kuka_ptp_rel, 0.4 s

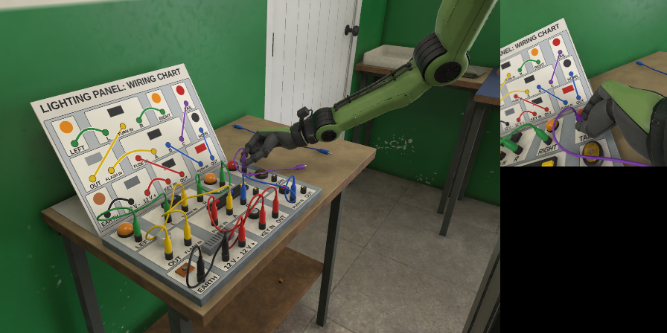R joints -6 23 59 7 94, 478 -371 875, 69 44 -57, 53 -85 0, 0, tips 17 37 124, 16 57 125, 6 46 62, -10 44 55. Torso joints 923. Camera 473 528 1332, 0 -88 -47, -100 0 1

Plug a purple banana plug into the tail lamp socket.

PTP_REL {A1 0.02, A2 0.01, A3 -0.72, A4 0.81, A5 -0.05}
